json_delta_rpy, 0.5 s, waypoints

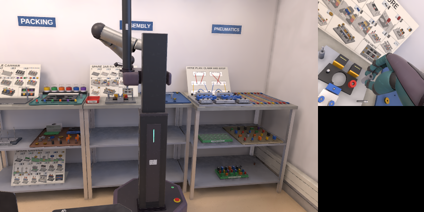R 466 142 139, 1 0 -100, 100 0 1, 7, tips 15 36 124, 24 59 126, 6 57 125, -10 43 56, -22 42 51. Base. Camera -1489 186 472, 96 -15 -25, -15 -99 3

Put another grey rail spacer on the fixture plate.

{"arm": {"position": {"x": -39.4, "y": 152.9, "z": -5.0}, "rotation": {"roll": 0.2, "pitch": -1.0, "yaw": 0.4}, "grip": 0.00, "thumb": {"thumb_x": 4.0, "thumb_y": 13.0, "thumb_z": -4.0}, "index": {"index_x": -3.0, "index_y": -10.0, "index_z": -4.0}, "middle": {"middle_x": -0.2, "middle_y": -3.9, "middle_z": -1.9}, "ring": {"ring_x": -0.1, "ring_y": 0.2, "ring_z": -0.3}, "little": {"little_x": 0.4, "little_y": 0.0, "little_z": 0.0}}}
